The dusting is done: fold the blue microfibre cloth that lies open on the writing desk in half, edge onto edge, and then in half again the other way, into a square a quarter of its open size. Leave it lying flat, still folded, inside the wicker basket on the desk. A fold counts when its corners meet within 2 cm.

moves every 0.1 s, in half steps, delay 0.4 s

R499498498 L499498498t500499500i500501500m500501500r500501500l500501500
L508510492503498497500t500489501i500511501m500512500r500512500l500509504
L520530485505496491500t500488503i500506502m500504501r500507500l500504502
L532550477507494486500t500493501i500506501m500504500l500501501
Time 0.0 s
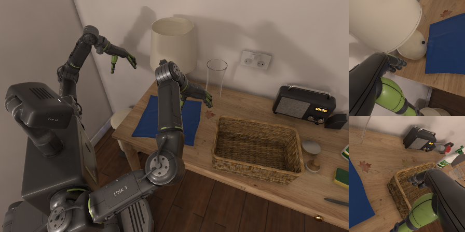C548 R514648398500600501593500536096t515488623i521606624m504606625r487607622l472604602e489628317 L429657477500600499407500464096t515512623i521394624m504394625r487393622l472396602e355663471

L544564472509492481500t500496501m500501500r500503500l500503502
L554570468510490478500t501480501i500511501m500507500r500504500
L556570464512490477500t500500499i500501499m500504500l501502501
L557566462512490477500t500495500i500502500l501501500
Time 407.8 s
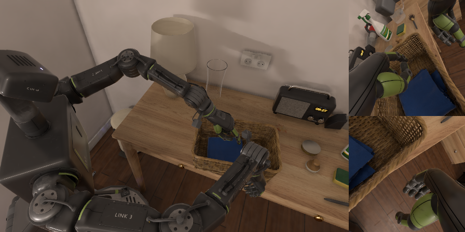C548 R554688332455589502589545497040t514519624i521574625m504575625r488575621l473577609e498628279 L542670371509600498403509523000t533422595i529390621m505459564r490462558l478462554e452614424

hold
hold
R497512499499516503500 L501514488
R497526499500532504500 L507536475
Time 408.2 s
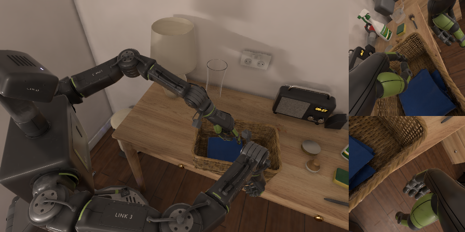C548 R554687332455589502589545497040t514519624i521574625m504575625r488575621l473577609e498628279 L542671372509600498403509523000t533422595i529390621m505459564r490462558l478462554e452614424

R497532499501536506500 L509566472
R499528498502534505500 L507586477
R497524499502530504500e502508510 L504592483500500500500e517566479
R496518500501526502500 L500584489e512578488
R496510502501518502500 L498564495
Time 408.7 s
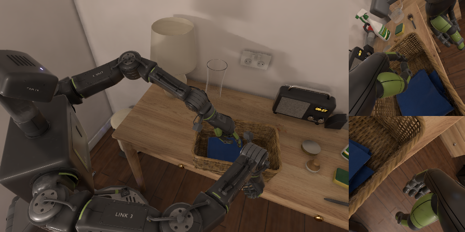C548 R554691332454588509587547484040t514519624i521574625m504575625r488575621l473577609e498630280 L543676368509600498403509523000t533422595i529390621m505459564r490462558l478462554e455619420

R496508500499512503500 L497544497
L497520497502500499500e500536496
R497500499500502500500 L497506499e499528498
hold
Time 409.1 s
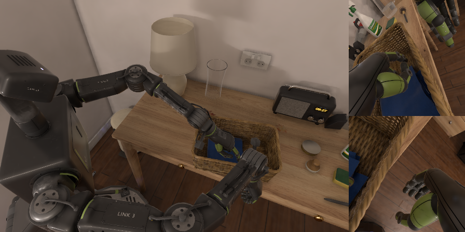C548 R554697332455587520580550466040t514519624i521574625m504575625r488575621l473577609e498632281 L545695364508600498403509523000t533422595i529390621m505459564r490462558l478462554e457633418

hold
L497520499e501528493
L498542496e498548490
L499546498e497552488
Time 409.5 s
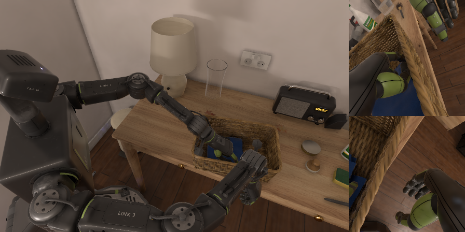C548 R554698332455586522578550463040t514519624i521574625m504575625r488575621l473577609e498632281 L545700364509600499403509523000t533422595i529390621m505459564r490462558l478462554e457637417

L502534499e496546486
L498522501e496532491
L496512502e498520495
hold
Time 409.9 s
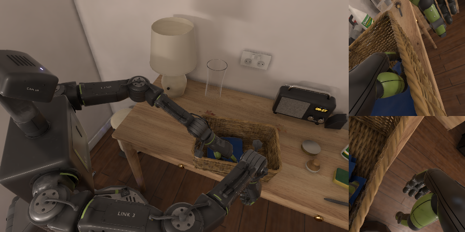C548 R554698332455586522578550463040t514519624i521574625m504575625r488575621l473577609e498632281 L545707363508600498403509523000t533422595i529390621m505459564r490462558l478462554e457645416

hold
hold
hold
L497500499
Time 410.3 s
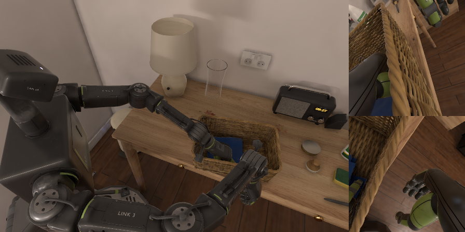C548 R554698332455586522578550463040t514519624i521574625m504575625r488575621l473577609e498632281 L545710363509600498403509523000t533422595i529390621m505459564r490462558l478462554e456650415

L498502501e498514495
hold
hold
hold
L496498500
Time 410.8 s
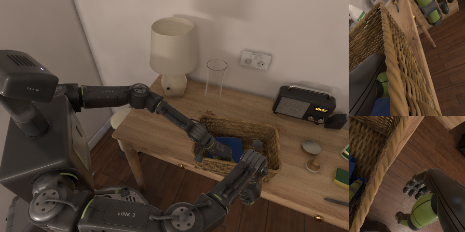C548 R554698332455586522578550463040t514519624i521574625m504575625r488575621l473577609e498632281 L545711363509600498403509523000t533422595i529390621m505459564r490462558l478462554e456651415

L496500500
hold
hold
hold
L498500501
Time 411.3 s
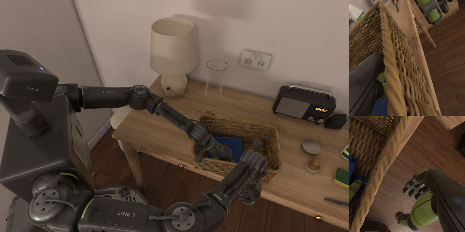C548 R554698332455586522578550463040t514519624i521574625m504575625r488575621l473577609e498632281 L545711363509600498403509523000t533422595i529390621m505459564r490462558l478462554e456651415

L498502501
hold
hold
hold
L496500502
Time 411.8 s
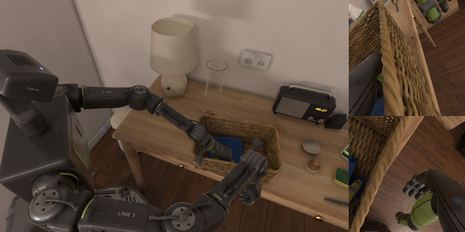C548 R554698332455586522578550463040t514519624i521574625m504575625r488575621l473577609e498632281 L545712363509600498403509523000t533422595i529390621m505459564r490462558l478462554e456652415

L496502502
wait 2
Li499501500
L498500501
Li499501501
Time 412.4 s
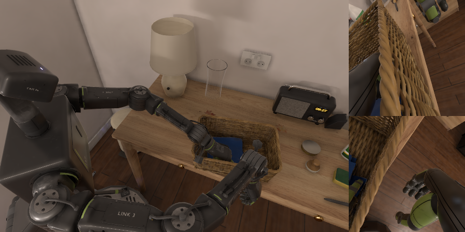C548 R554698332455586522578550463040t514519624i521574625m504575625r488575621l473577609e498632281 L545712363509600498403509523000t533422595i529389621m505459564r490462558l478462554e456652415

hold
L496500502
hold
Li500502500
L503500501
L507500501
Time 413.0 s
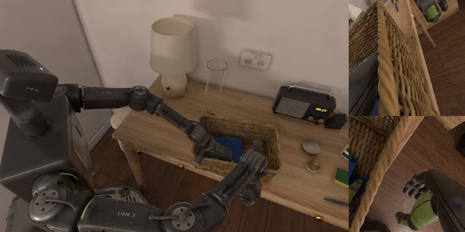C548 R554698332455586522578550463040t514519624i521574625m504575625r488575621l473577609e498632281 L545712363509600498403509523000t533422595i528389621m505459564r490462558l478462554e456652415

L509500500
L509500500
L509500500
L509500500
Li500500501
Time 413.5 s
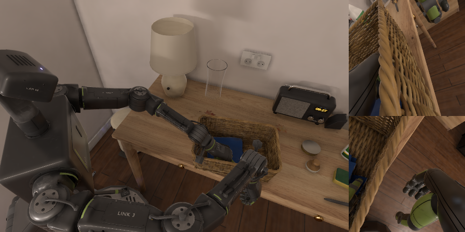C548 R554698332455586522578550463040t514519624i521574625m504575625r488575621l473577609e498632281 L547712363509600498403509523000t533422595i529391621m505459564r490462558l478462554e456652413

hold
Li500500501
hold
L498498501
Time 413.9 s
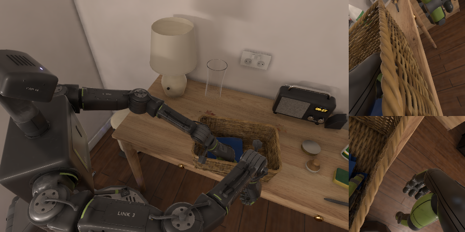C548 R554698332455586522578550463040t514519624i521574625m504575625r488575621l473577609e498632281 L549712363509600498403509523000t533422595i529391621m505459564r490462558l478462554e457652410

L496488500i500500499
L496476500
L501464506496500500500
L508458514491500500500
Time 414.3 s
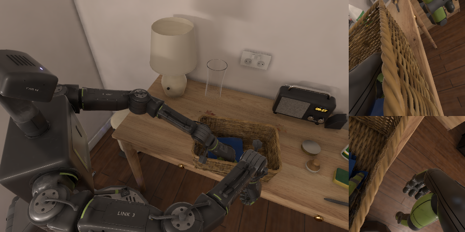C548 R554698332455586522578550463040t514519624i521574625m504575625r488575621l473577609e498632281 L549712363509600498403509523000t533422595i529390622m505459564r490462558l478462554e457652410

L519470522487502501500
L529484526487502501500
L531502526487502499500
L525514522488500499500
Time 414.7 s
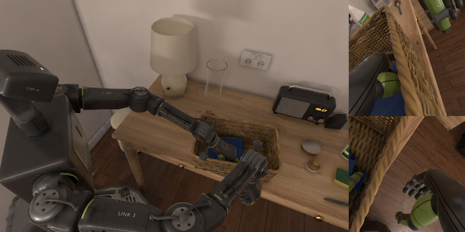C548 R554698332455586522578550463040t514519624i521574625m504575625r488575621l473577609e498632281 L550706364509599495403510522000t533422595i529390621m505459564r490462558l478462554e457650412

L514518518493500499500
L507512510497500497500
L500506504
hold
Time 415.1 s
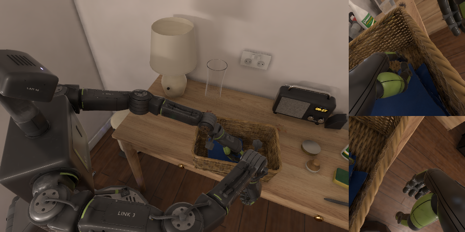C548 R554698332455586522578550463040t514519624i521574625m504575625r488575621l473577609e498632281 L557707369508599485403511522000t533422595i529390621m505459564r490462558l478462554e457652405

hold
L495496502
hold
L495502502497500499500
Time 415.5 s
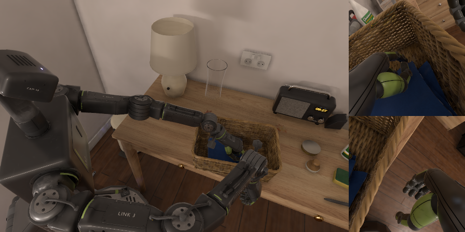C548 R554698332455586522578550463040t514519624i521574625m504575625r488575621l473577609e498632281 L558709370509598484403512523000t533422595i529390621m505459564r490462558l478462554e458652401

L495512504493502494500
L493516505491502495500
L493516505
L494508501
hold
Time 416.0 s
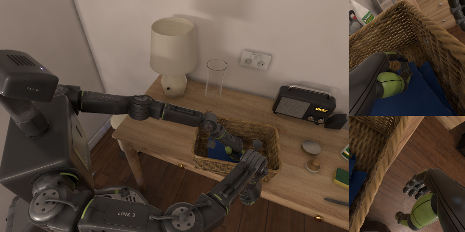C548 R554698332455586522578550463040t514519624i521574625m504575625r488575621l473577609e498632281 L559709370509598483403513523000t533422595i529390621m505459564r490462558l478462554e457654401

L494498501
hold
hold
hold
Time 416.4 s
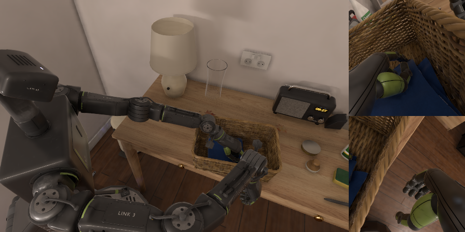C548 R554698332455586522578550463040t514519624i521574625m504575625r488575621l473577609e498632281 L559713370511597480404515523000t533422595i529390621m505459564r490462558l478462554e457655401

Li500501501
L492494501
hold
hold
hold
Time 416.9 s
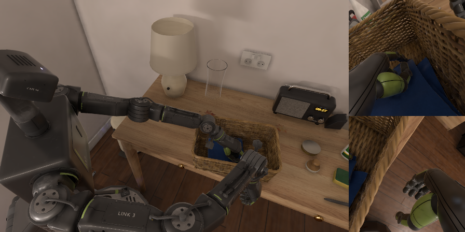C548 R554698332455586522578550463040t514519624i521574625m504575625r488575621l473577609e498632281 L559713370511597480404515523000t533422595i529390621m505459564r490462558l478462554e457655400

L494498501
L493500499
L490498493
L486498489
L485498487
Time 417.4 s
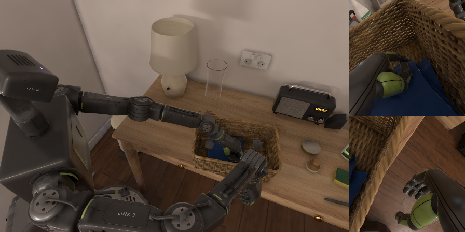C548 R554698332455586522578550463040t514519624i521574625m504575625r488575621l473577609e498632281 L558713371511597480404515523000t533422595i529390622m505459564r490462558l478462554e457655402

L485498487i500500499
L489496490
hold
hold
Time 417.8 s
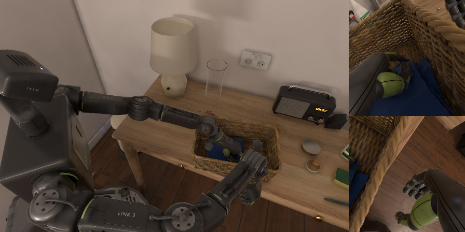C548 R554698332455586522578550463040t514519624i521574625m504575625r488575621l473577609e498632281 L557713369511597480404516523000t533422595i529390622m505459564r490462558l478462554e456657405

hold
L491496495i500500501
L487498490
L486498489i500501501
L488496488e500496504
